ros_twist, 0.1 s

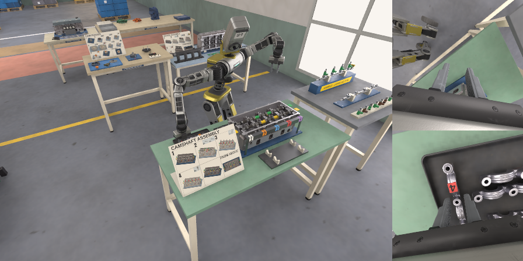R 78 -696 18, -1 0 -100, 42 91 0, 27. L 363 179 292, 0 0 -100, 98 18 0, 34. Base. Camera 828 -1565 1042, -46 63 -62, 82 57 -3

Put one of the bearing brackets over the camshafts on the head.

right_twist: {linear: {x: 0.010, y: -0.001, z: -0.003}, angular: {x: 0.00, y: 0.00, z: 0.00}}
right_gripper: {position: 0.000}
left_twist: {linear: {x: 0.000, y: 0.000, z: 0.000}, angular: {x: 0.00, y: 0.00, z: 0.00}}
left_gripper: {position: 0.034}
cmd_vel: {linear: {x: 0.000, y: 0.000}, angular: {z: 0.00}}
